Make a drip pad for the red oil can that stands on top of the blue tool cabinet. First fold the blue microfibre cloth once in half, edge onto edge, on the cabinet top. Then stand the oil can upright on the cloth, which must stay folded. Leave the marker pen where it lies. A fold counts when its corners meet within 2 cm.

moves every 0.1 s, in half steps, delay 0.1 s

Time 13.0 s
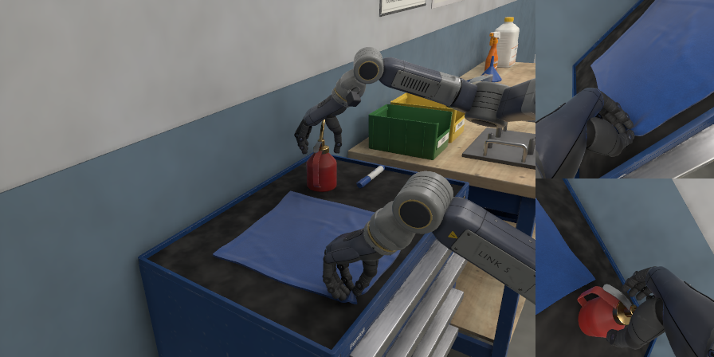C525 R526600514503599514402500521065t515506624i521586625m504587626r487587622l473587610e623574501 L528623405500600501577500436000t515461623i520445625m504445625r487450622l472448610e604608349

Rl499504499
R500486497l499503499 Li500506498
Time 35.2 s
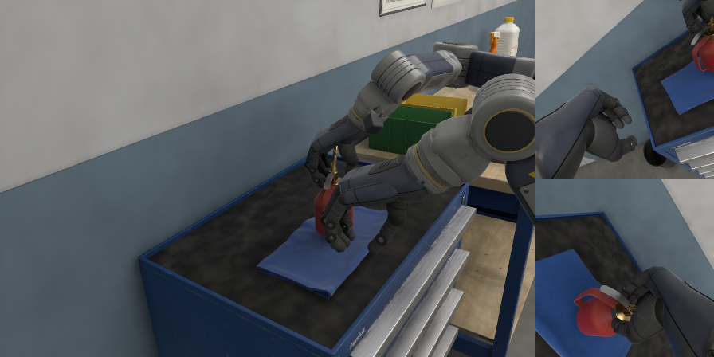C525 R525593449505599513405500531031t515524624i521568626m504571626r488562622l472564609e597549496 L525579373485599508586517451020t515471624i521436625m504436625r487435622l472434609e592598343

R504516499
R502520499
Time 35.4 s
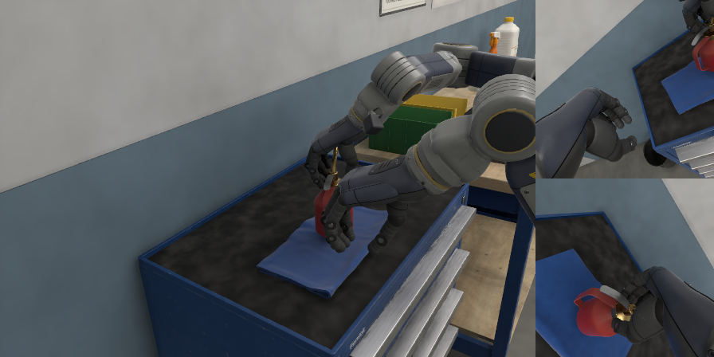C525 R525594449505599513405500531031t515524624i521568626m504571626r488562622l472564609e597550496 L525579373485599509586517451020t515471624i521436625m504436625r487435622l472434609e592598343

R502518499
R503510498
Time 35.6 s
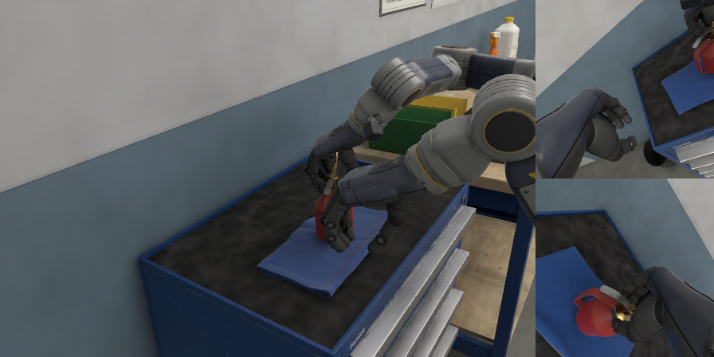C525 R525596449505599513405501531031t515524624i521568626m504571626r488562622l472564609e597551496 L525579373485599508586517451020t515471624i521436625m504436625r487435622l472434609e592598343

hold
hold
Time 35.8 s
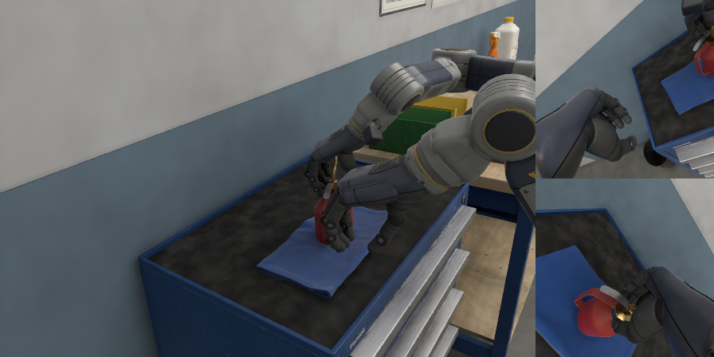C525 R525598449504599513405500531031t515524624i521568626m504571626r488562622l472564609e597552496 L525579373485599508586517451020t515471624i521436625m504436625r487435622l472434609e592598343

hold
R502502499t501522494i499487497m500490497
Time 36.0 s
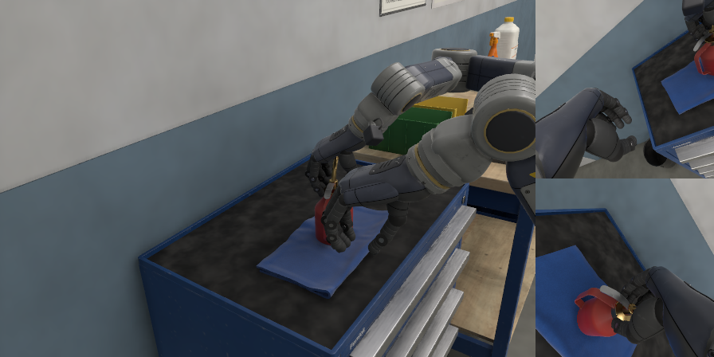C525 R525598449504599513405500531031t515524624i521568626m504571626r488562622l472564609e597552496 L525579373485599509586517451020t515471624i521436625m504436625r487435622l472434609e592598343

Rt500507499i500496499m500497499
R503500498t500499500i500501500m500501500r500501500l500501500
Rt500498500i500502500m500502500r500503500l500503500
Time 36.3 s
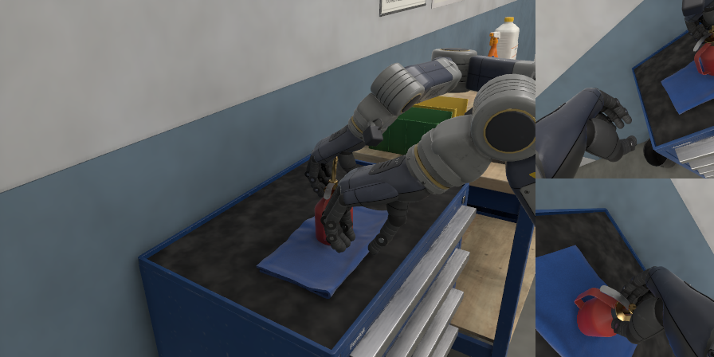C525 R525598449504599513405500531033t515522624i521569626m504571626r488562622l472564609e597552496 L525579373485599509586517451020t515471624i521436625m504436625r487435622l472434609e592598343

Rt500497500i500503500m500503500r500504500l500504500
Rt500497500i500504500m500504500r500505500l500505500
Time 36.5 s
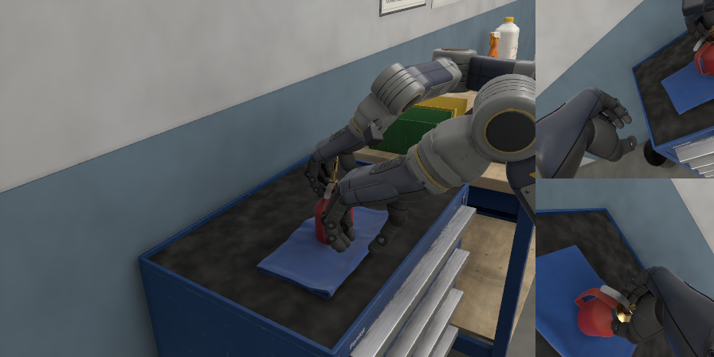C525 R525598449505599513405500531036t515521624i521570626m504573626r488564622l472566609e597552496 L525579373485599509586517451020t515471624i521436625m504436625r487435622l472434609e592598343

Rt500490500i500511500m500511500r500513500l500513500
Rt500486500i500515500m500513500r500520500l500519500
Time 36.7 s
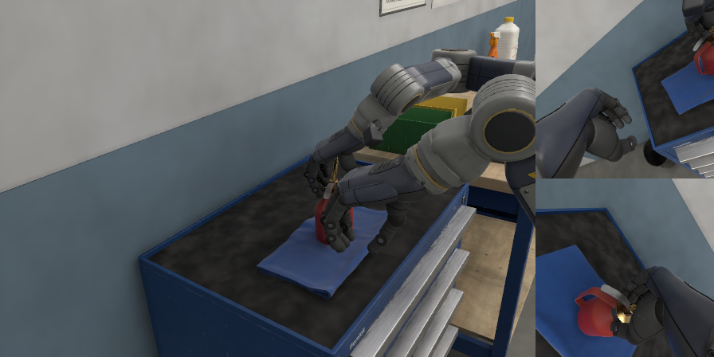C525 R525598449505599513405500531041t515519624i521573626m504576626r488567622l472569610e597552496 L525579373485599508586517451020t515471624i521436625m504435625r487435622l472434609e592598343

Rt500489500m500510499
Rm500504499r500510500l501508500
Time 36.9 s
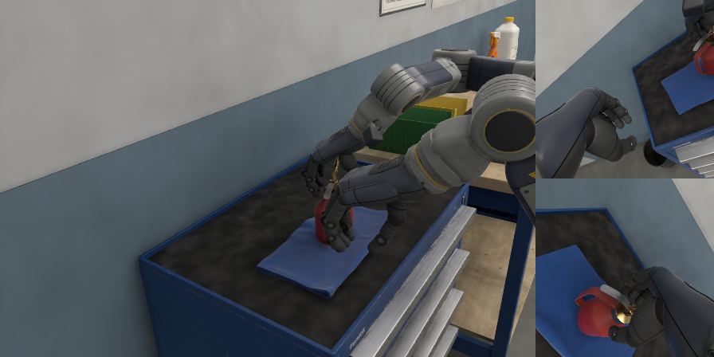C525 R525598449505599513405500531060t515510625i521584626m504585626r488581622l472583610e597552496 L525579373485599509586517451020t515471624i521436625m504436625r487435622l472434609e592598343

hold
Rl501502499
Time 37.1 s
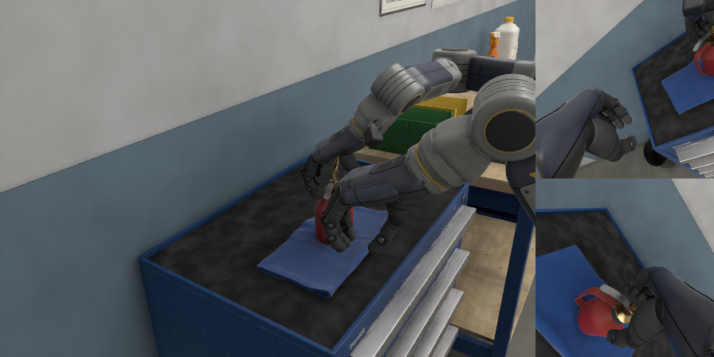C525 R525598449505599513405500531066t515506624i521587626m504587625r487587622l472588610e597552496 L525579373485599509586517451020t515471624i521436625m504436625r487435622l472434609e592598343

hold
hold
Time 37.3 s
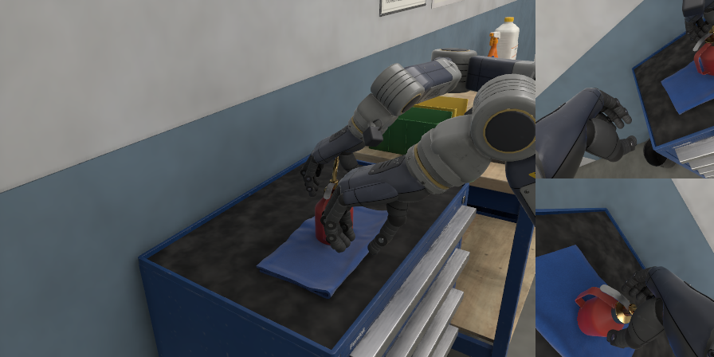C525 R525598449505599513405500531066t515506624i521587626m504587625r487587622l473586610e597552496 L525579373485599509586517451020t515471624i521436625m504436625r487435622l472434609e592598343

R503494498l499504499
R503478498l499503499
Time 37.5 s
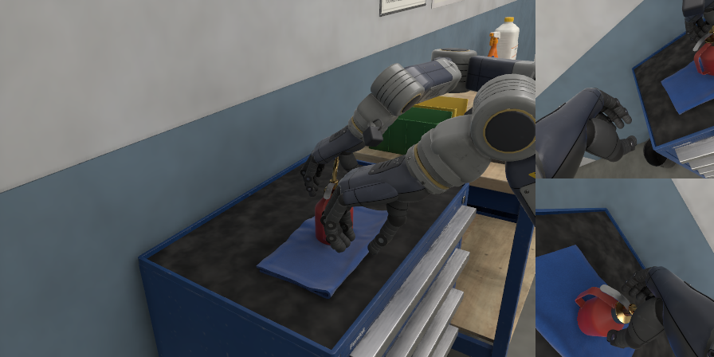C525 R525598449505599513405500531066t515506624i521587626m504587625r487587622l474586610e597552496 L525579373485599509586517451020t515471624i521436625m504436625r487435622l472434609e592598343

R502460499l499503499e496478498
R502444499e495468496 Le504496499
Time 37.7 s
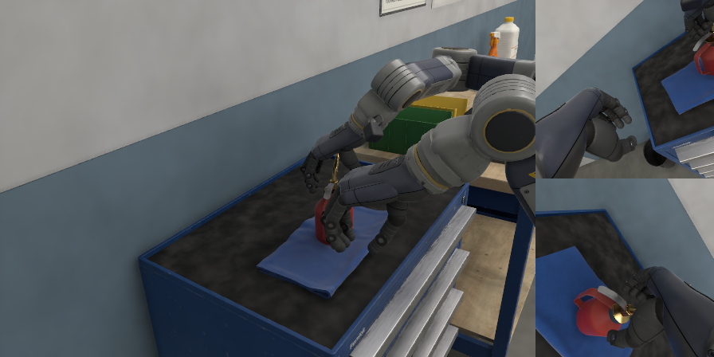C525 R525595449505599513405500531066t515506624i521587626m504587625r487587622l473588609e597551496 L525579373485599508586517451020t515471624i521436625m504435625r487435622l472434609e592598343

R504434495e494464495
R507420492e490462490
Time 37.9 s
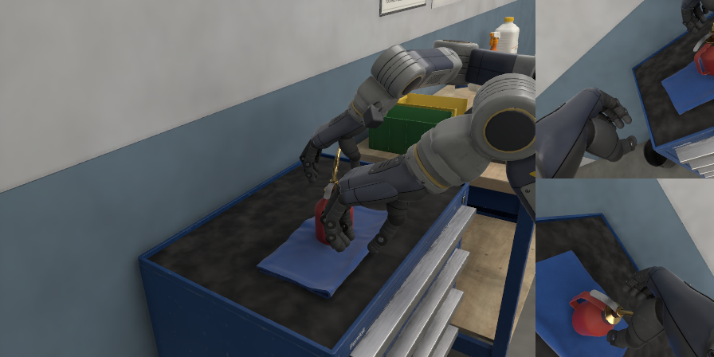C525 R525589449505599513405500531066t515506624i521587626m504587625r487587622l473589609e597547496 L525579373485599509586517451020t515471624i521436625m504436625r487435622l472434609e593597343

R514410489e493456490
R541420484e506458498
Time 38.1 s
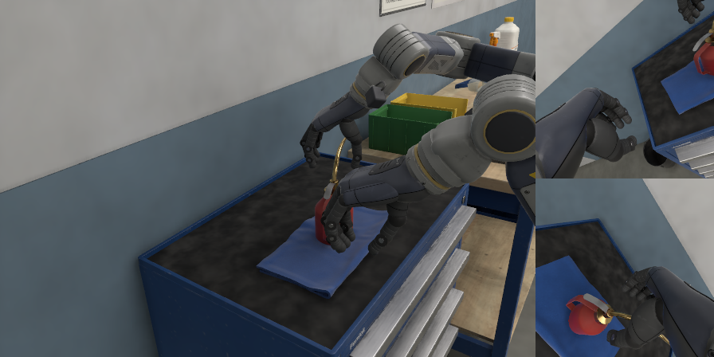C525 R526579448504599513405500531066t515506624i521587626m504587625r487587622l473589609e596544495 L525579373485599509586517451020t515471624i521436625m504436625r487435622l472434609e593598343

R570438483e515476504
R581456485e518490507
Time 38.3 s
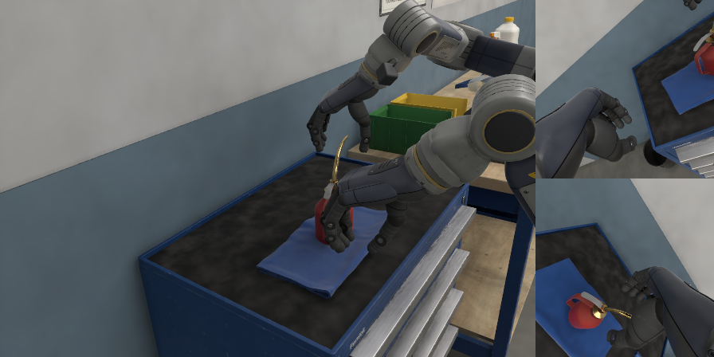C525 R531572446504599513405500531066t515506624i521587626m504587625r487587622l473589609e597539495 L525579373485599509586517451020t515471624i521436625m504436625r487435622l472434609e593598343

R578468487e512508509
R562478489e506506505
